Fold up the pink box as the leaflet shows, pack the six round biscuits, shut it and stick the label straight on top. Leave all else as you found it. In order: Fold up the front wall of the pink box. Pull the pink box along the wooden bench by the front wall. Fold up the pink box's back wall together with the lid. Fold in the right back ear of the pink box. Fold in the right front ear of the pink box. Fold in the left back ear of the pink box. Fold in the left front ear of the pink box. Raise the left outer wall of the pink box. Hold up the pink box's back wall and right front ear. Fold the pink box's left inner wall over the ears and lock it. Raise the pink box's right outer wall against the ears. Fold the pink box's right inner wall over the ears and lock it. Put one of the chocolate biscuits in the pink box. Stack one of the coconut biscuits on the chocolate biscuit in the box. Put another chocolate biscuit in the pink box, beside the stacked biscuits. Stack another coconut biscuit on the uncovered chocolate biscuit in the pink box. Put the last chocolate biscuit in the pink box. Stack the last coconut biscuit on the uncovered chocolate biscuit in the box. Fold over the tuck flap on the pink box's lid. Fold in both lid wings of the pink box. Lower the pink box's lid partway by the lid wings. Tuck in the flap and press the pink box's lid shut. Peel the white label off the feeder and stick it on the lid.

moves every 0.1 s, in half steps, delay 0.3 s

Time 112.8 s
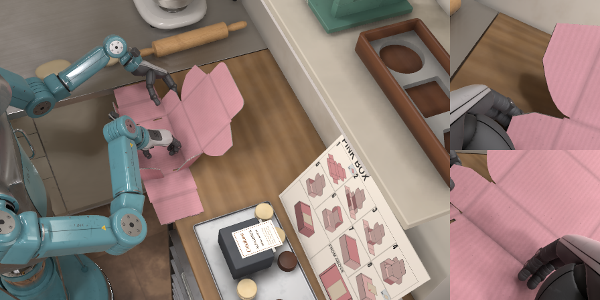C555 R473847490499600507594499535050t515514625i521579625m504579625e458803405 L474844538536550421430459442050t515485624i521421625m504421626e381826521

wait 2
R499506498
R499512498
R499518498
R502516499
R502510499
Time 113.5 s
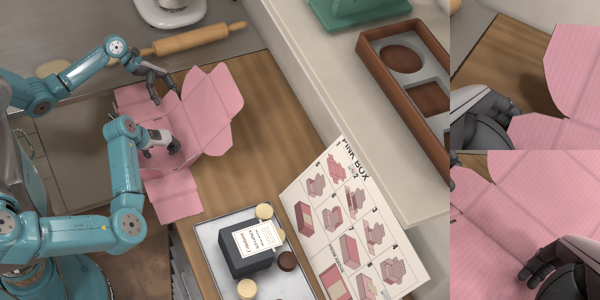C555 R472847490499600507594499535050t515514625i521579625m504579625e457804404 L474844538536550421430459442050t515485624i521421625m504421626e381826521

hold
hold
L492490497
L482480495
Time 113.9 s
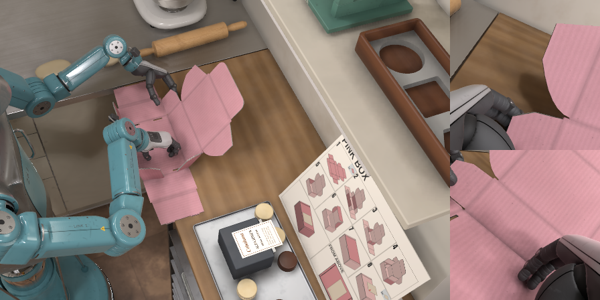C555 R472849490499600507594499535050t515514624i521579625m504579625e457804404 L474844537536550421430459442050t515485624i521421625m504421626e381826521

Rm501501501 L479478492
Rt501501500 L480480489
Rm501502501 L481482487
L482484484
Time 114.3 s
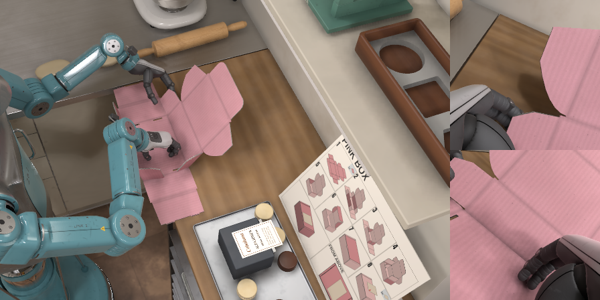C555 R472849490499600507594499535050t515514624i521579625m504579625e457804404 L471840536536550422430459441050t515485624i521420625m504421626e379827520

L484486479m500501499
L488486477i500502500
Rt501502500m500503501 L491486475e486504498
L496486476e485502505
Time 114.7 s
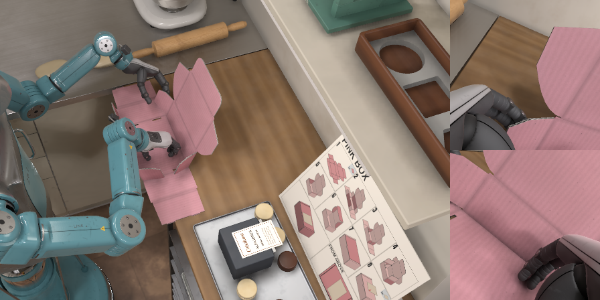C555 R472849490499600507594499535050t515513624i521579625m505578625e457804404 L467837533536550422430459441051t515485624i521420625m504420626e375829519

Rm499503501 L499488474
L502492471e489504500
Rt501502500m499503501 L506494469i500504501
Rm500503501 L510496469
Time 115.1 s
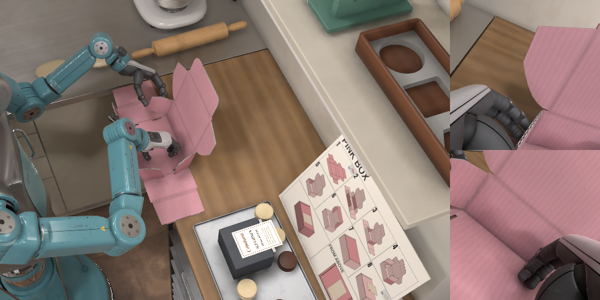C555 R472849490499600507594498535050t515514624i521579625m504579625e457804404 L466835528536551422430459441051t515486624i521419625m504421625e373830518

L515498469e499500498
Rm500503501 L516502471e495496509
L509502485
Li501500499
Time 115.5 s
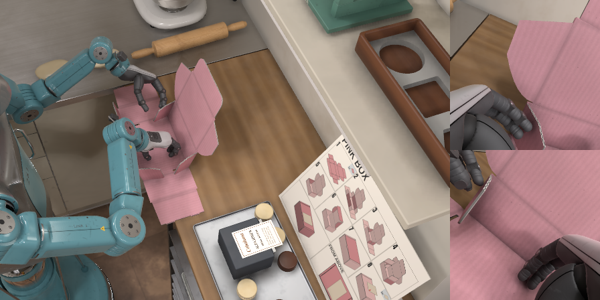C555 R472849490499600507594498535050t515514624i521579625m504579625e457804404 L468834522536550422430459442049t515486624i521422626m504421625e372830518

hold
Li501499499
Rm500504501
Rt502502500 Li500498500
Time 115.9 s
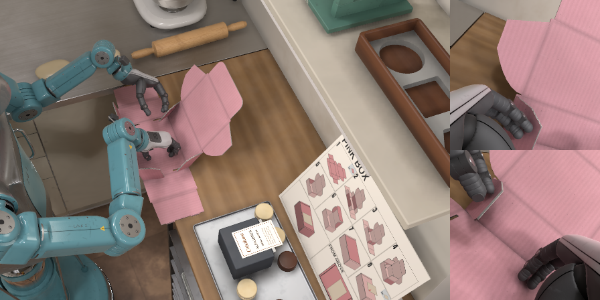C555 R472849490499600507594498535050t515514624i521579625m504579625e457804404 L469834520536550421430459442049t515486624i521423625m504421625e372830519

Rm501504501 L502502499
hold
L508504492i499498500
L514504487
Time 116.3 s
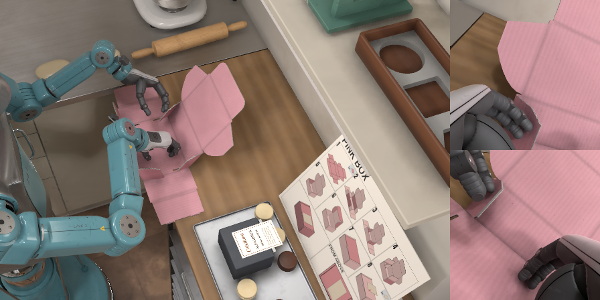C555 R472849490499600507594498535050t515515624i521579625m504579625e457804404 L469834520536550421430459442050t515486624i522422625m504421625e372830519

L502502504
Rt501501500 L480498533
L473502553
Rm500503501 L482508558i500500501
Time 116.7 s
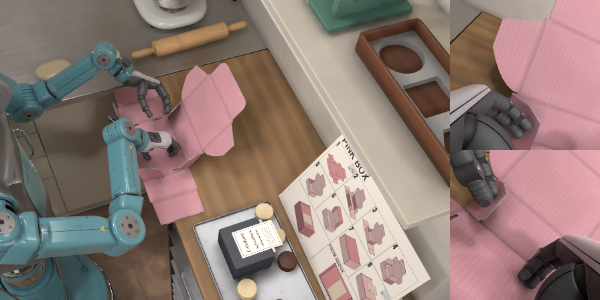C555 R472849490499600507594498535049t516515624i521579625m505579625e457804404 L470834519536550421430459442050t515486624i521420625m504421625e373830518

L494510540
Rm499503501 L499504518i500501500
hold
hold
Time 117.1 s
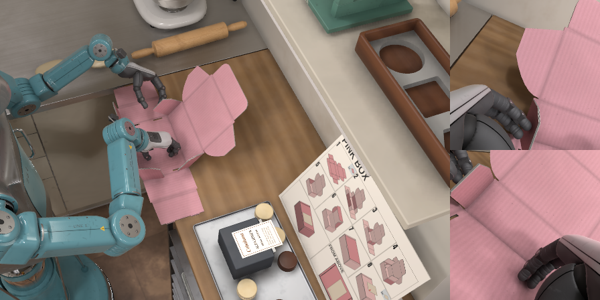C555 R472849490499600507594498535050t515515624i521579625m505579625e457804404 L466835529536550421430459442051t515486624i521420626m504421625e370829523

Rt501501500
Lt500499500i500501500
L487500519499502494500t500495500i500505500m500504500
L467498545501508487500
L450498555502512479500t500495500i500505500m500504500
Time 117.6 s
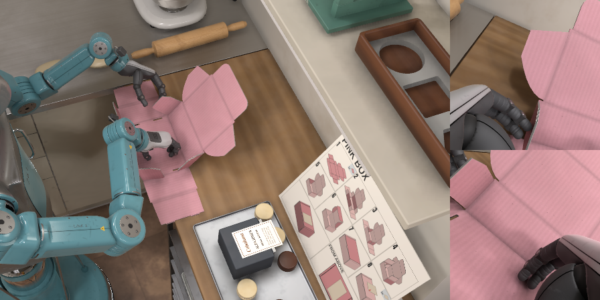C555 R472849490499600507594498535050t515515624i521579625m504579625e457804404 L466835529536550421430459442050t515486624i521421625m504421625e370828523

Rt501500500 L441500550501512478500t500496500i500505500m500504500
L431504537501512478500i500505500m500504500
Rm500503501 L427506528502512479500t500497500i500505500m500504500
L425510513502512479500t500497500i500505500m500504500
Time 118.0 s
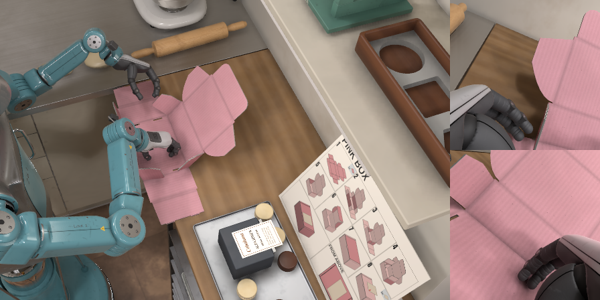C555 R472849490499600507594498535050t515515624i521579625m504579625e457804404 L457834538537546419421469446039t515480624i521427625m504425625e362828526

L425516503502512479500t500497500i500505500m500504500
L427520488501514478500t500497500i500505500m500504500
L430524476501514478500t500497500i500505500m500504500
Rm501503501 L444528462500514480500t500497500i500505500m500504500
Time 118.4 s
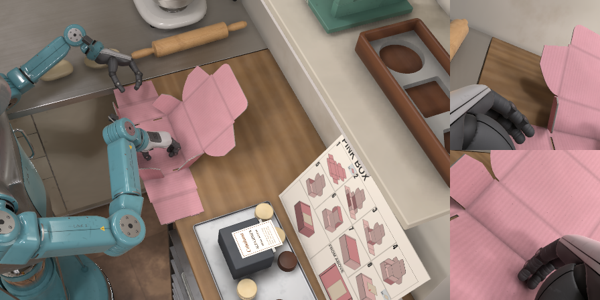C555 R472849490499600507594498535050t515514624i521579625m504579625e457804404 L443836542537543417414481452032t515477624i521432625m504430625e350830524

L459530446500512480500t500496500i500505500m500504500
L482530436501512478500i501505500m500504500
L504526430501512478500t500496500i501505500m500504500
L512518449500510485500t499496500i500505500m500504500
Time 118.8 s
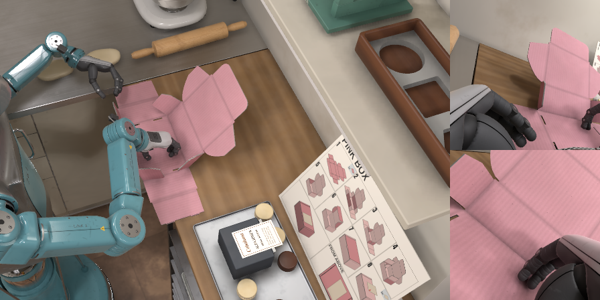C555 R472849490499600507594498535050t515514624i521579625m504579625e457804404 L429841535535538415408495460023t516474624i521438625m504435625e341832514

Rm500503501 Lt499496501i500505500m500504501
Rt499500500 L503502497500502500500t500496501i500506500m500504501
Lt500495500m500504500
Lt500493500m500506500
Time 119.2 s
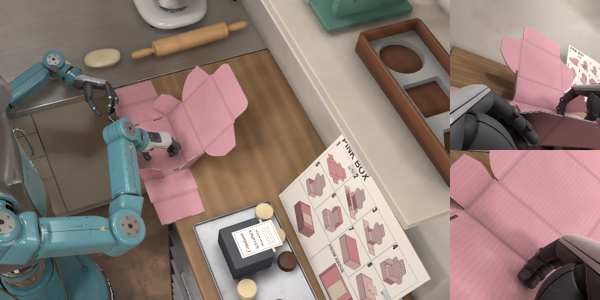C555 R472849490499600507594498535050t516514624i521579625m505580625e457804404 L429845524534534412406508467013t515470624i521444626m504440625e341834507

Rm500503501 Lt500493500m500505500
Lt500494500m500505500
Lt500495500m500501500
Lt501493497i499504498m500503498
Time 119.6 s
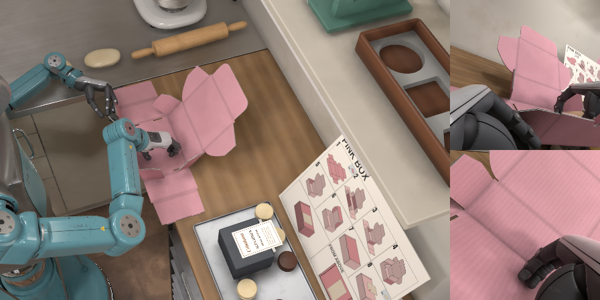C555 R472849490499600507594498535050t515514624i521579625m504580625e457804404 L429845523534534412406508467000t515463625i521449626m504447626e341834507

Rm499503501 L503500503t502485494i499510496m500505498
L514498507t503477489i498516493m500508496
L526496510t503475488i498517492m500508496
L537492514
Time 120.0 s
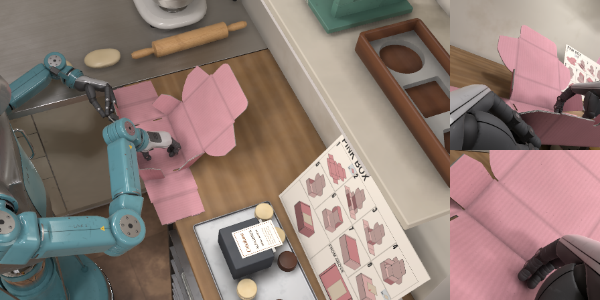C555 R472849490499600507594498535050t515514624i521579625m504580625e457804404 L429845524534534412406508467000t515459624i521449625m504449625e341834508

Rm500502501 L543492518t504478490
L542494516m501505497
L537496510
Rm501502501 L534498502
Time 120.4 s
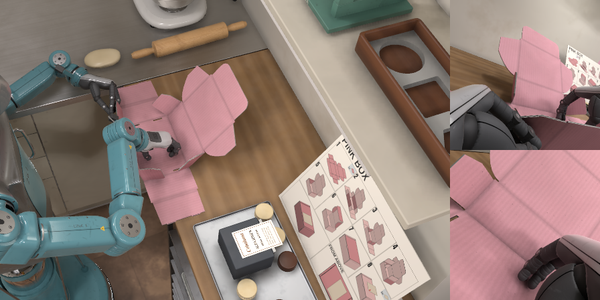C555 R472849490499600507594498535050t515515624i521579625m503580625e457804404 L435844526533534412406508467000t514456623i521451625m503453624e347834512

L532498499
L530498493
Rt500499501 L526496491
Rm500501501 L523494488
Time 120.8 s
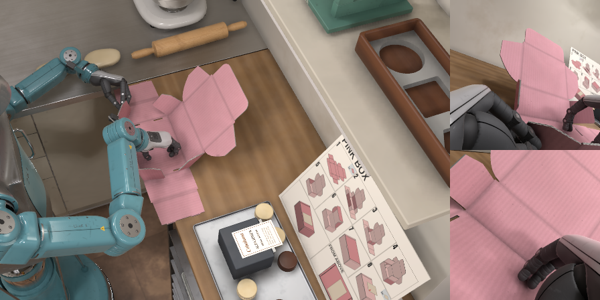C555 R472849490499600507594498535050t515515624i521579625m504580625e457804404 L443843528533534412406508467000t514456623i521451625m503452624e353834514

L521492482
Rt500499500 L517492479
L513494475
L511494471
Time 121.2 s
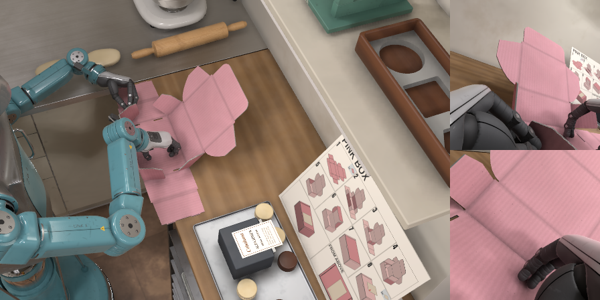C555 R473849490499600507594498535050t515515625i521579625m504580626e457804404 L448842526533534412406508467000t513456623i521451625m503452624e356834513

Rm501501500 L509494470e487502495
L505496472
L502496475e481500502
Rm500501500 L502498484
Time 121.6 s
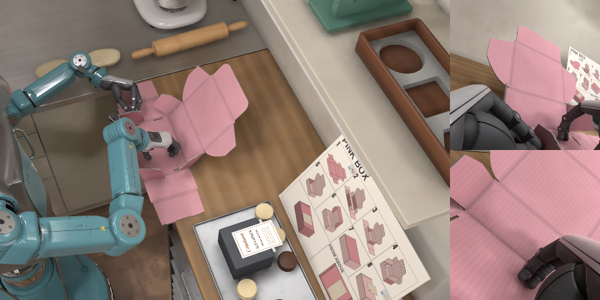C555 R473849490499600507594498535050t515514625i521579625m504580626e457804404 L451840520534534412406508467000t513456623i521451625m503452624e355834511

Rt500499499
hold
hold
Rt500499500 L499500498
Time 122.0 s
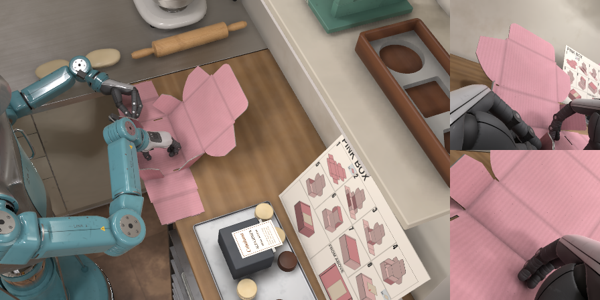C555 R473849490499600507594499535050t515515625i521579625m505580625e457804404 L451840516534535412406508467000t513455623i521451625m503452624e353834512

L500500489
L499500487
Rm500500501 L499502512
Rt500499501 L497506543
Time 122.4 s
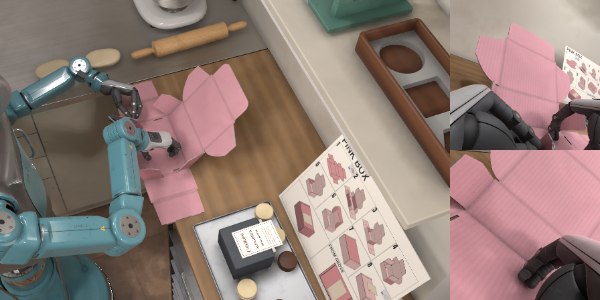C555 R473849490499600507594498535050t515514624i521579625m504580625e457804404 L451840516534534412406508467000t513455623i521451625m503452624e352834511

Rm499500501 L485508559
L473508553
L477506532
R499508498
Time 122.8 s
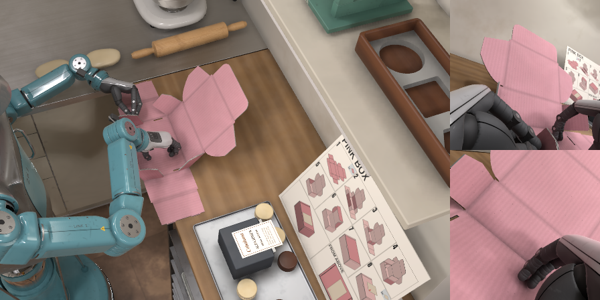C555 R473849490499600507594498535050t515514624i521579625m504579625e457804404 L449840522534534412406508467000t513455623i521451625m503452624e353833515

hold
hold
hold
Le489494514
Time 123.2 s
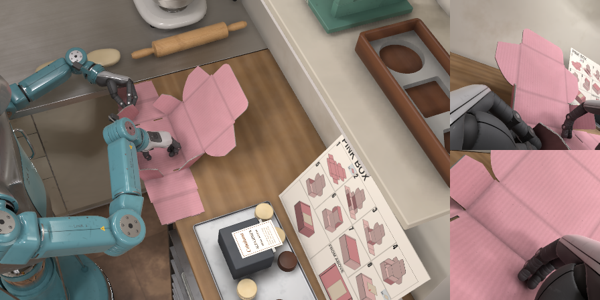C555 R473849490499600507594498535050t515514625i521579625m504580625e457804404 L446841526534534412406508467000t513455623i521451625m503452624e351833517

Le471484539
L500500500e462474556
Rt501499500 Le461468561
Le468462560
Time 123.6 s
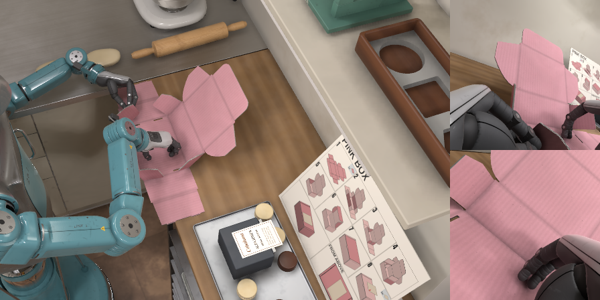C555 R473849490499600507594498535050t515514625i521579625m504580625e457804404 L446841526533534412406508467000t513455623i521451625m503452624e349831520

Le474460560
Le479458557
Rm501500500 L497500503500494500500e476464544
L489496509497482499500
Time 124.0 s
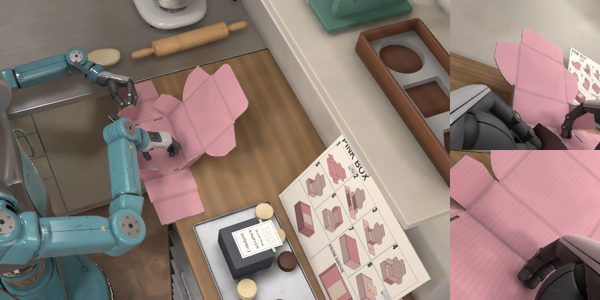C555 R473849490499600507594498535050t515514625i521579625m504580625e457804404 L446841526533535412406508467000t513455623i521451625m503452624e342824533

L479496512496472500500
L474496511496466500500
L474496509496466500500e438490479
L472498506497466499500
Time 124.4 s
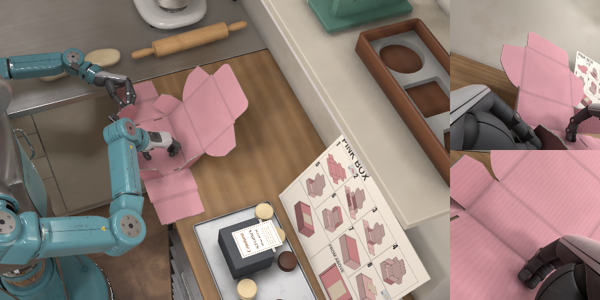C555 R473849490499600507594498535050t515514624i521579625m505579625e457804404 L444840527543533416410507457000t513455623i521451625m503452624e334819536

Rm500500501 L471502504497466499500
L471506500495466498500
Rm499500501 L472510497495466498500
L475514493496466500500
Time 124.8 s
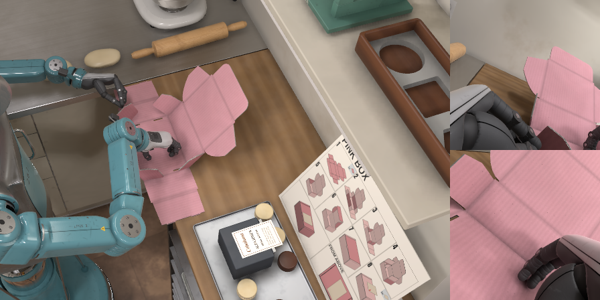C555 R473849490499600507594498535050t515514624i521579625m505580625e457804404 L439840529563531429424506436000t513455623i521451625m503452624e322817532

L477516493496466500500
L479516492496466500500e480480504
L481520491496466500500e486496489
Rt501500499 L485524491496466500500
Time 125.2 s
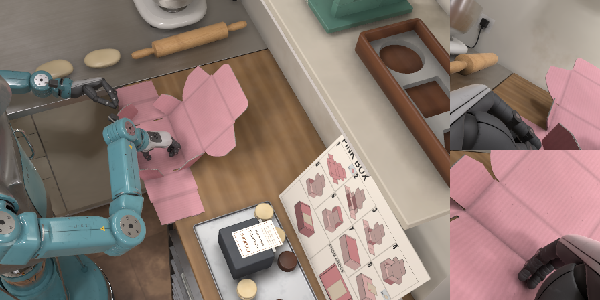C555 R473849490499600507594498535050t515514624i521579625m504579625e457804404 L434842529578529445442504419000t513455623i521451625m503452624e313813529

L488524492497466499500
Rt501500500 L490524493497466499500
L494526492496468500500e502536429
Rt499500501 L497526493496472500500
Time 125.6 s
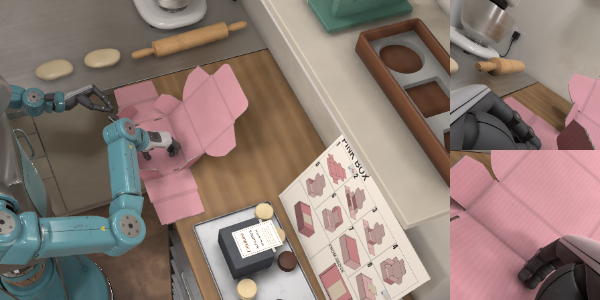C555 R473849490499600507594498535050t516514624i521579625m504579625e457804404 L431847528590527465463502407000t513455623i521451625m503452624e311815523

Rm501500500 L500526496498478501500
L505526498
L509526500
Rm500499500 L510524502
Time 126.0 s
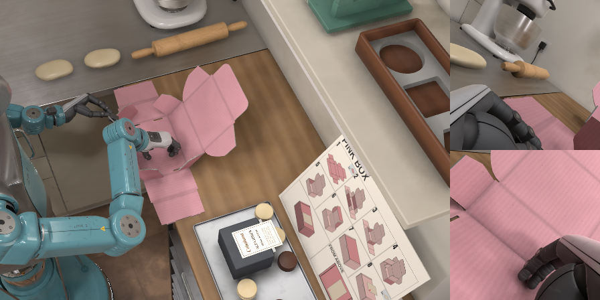C555 R473849490499600508594498535050t516514624i521579625m504580626e457805404 L430852527595526484483500401000t513455623i521451625m503452624e312821510

L512524503
L515522504
L518520505
L520518506
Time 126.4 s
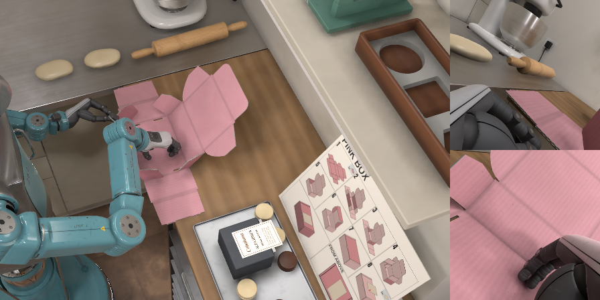C555 R473849490499600507594498535050t516515625i521579625m504579625e457804404 L433858528595526485484500401000t513455623i521451625m503452624e315824508

L523514507
L523512507
Rt498499499 L523508507
L524504509
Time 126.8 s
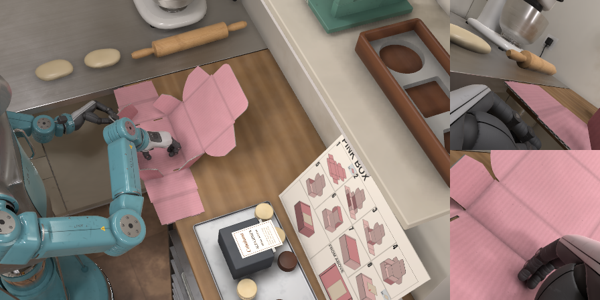C555 R473849490499600507594498535050t516515625i521579625m504579625e457804404 L437861529595526485484500401000t513455623i521451625m503452624e320827508

L521502508
Rm499500500 L513502505
hold
Rt500500501 L500500500
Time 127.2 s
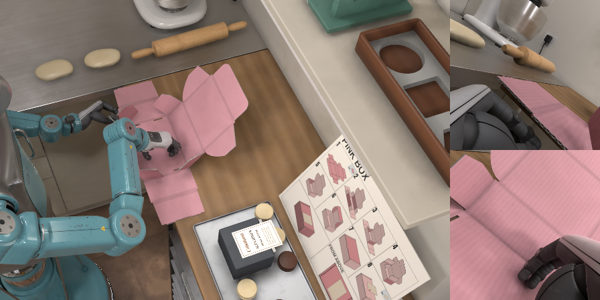C555 R473849490499600507594498535050t514514624i521579625m504579625e457805404 L441862530595527485484500401000t513455623i521451625m503452624e324829509

hold
L500498500
Rm500499501 L499480503
Rt501499500 L498456505
L499446507500506500500
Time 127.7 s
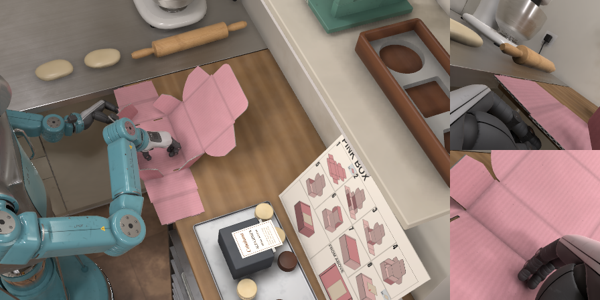C555 R472849490499600507594498535049t514515624i521579625m503580625e457804404 L442862531595527485484500401000t513455623i521451625m503452624e325829509

L501450508499514498500
L509454509499524498500
Rm501500500 L515454509500532500500
L518460505500534500500t504480491i498515493
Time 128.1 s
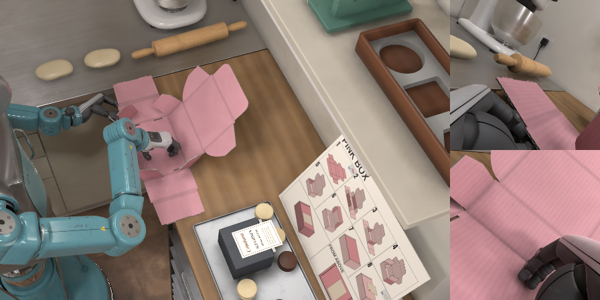C555 R473849490499600508594498535050t515514624i521579625m504579625e457804404 L441852532594526480480500402000t513455623i521451625m503452624e322825515

L516468502500530500500t504485493i498512494m501503498
L515474500500526500500t504482492i498514494m501504498
Rm500500501 L517476499500524500500t504480490i498516492m501505497
L517478499500524500500t505478490m501506497
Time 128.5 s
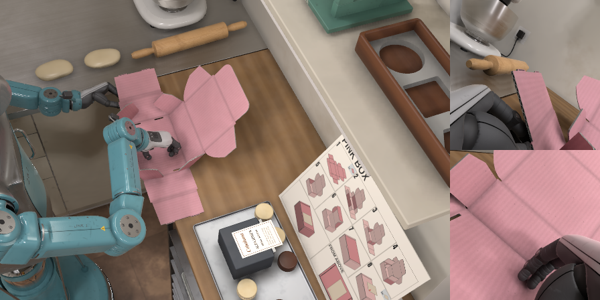C555 R473849490499600507594498535049t515515624i521579625m504579625e457804404 L444844532587526458457499410000t513456623i519450625m504451624e322817532

L520480496500524500500i499517492
Rt500499501 L522482495500524500500t504481492
L521484493500524500500t503487494i497512495m501504498
Rm500501500 L522484490501522502500t504486494i499512495
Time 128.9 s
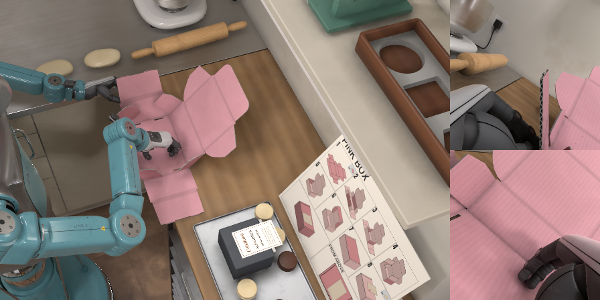C555 R473849490499600507594498535049t515515624i521579625m504579625e457804404 L447840531580526445443500418000t514454623i522452625m504451624e326811541

Rt500498500m500501500 L523488488504520505500t504484493i500513494
L522488486506520504500t504483493i499514494
L520490487504518505500t504482492m500505497
L514494492504512505500t504482492i497513494m500506497
